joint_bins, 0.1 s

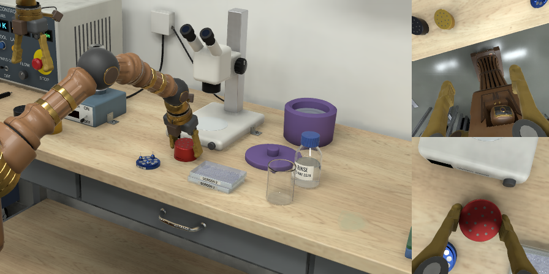R joints 126 12 1 65 1 -37 -10, 668 -313 35, 40 8 -92, 0 -100 -8, 66. L joints 160 -8 32 73 -5 -85 33, 430 20 277, 0 0 -100, 0 -100 0, 100. Torso joints 330. Camera -808 -1268 834, 78 47 -40, 53 -85 3

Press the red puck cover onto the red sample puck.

126 125 126 123 127 123 130 142 128 128 128 128 128 128 128 255 128
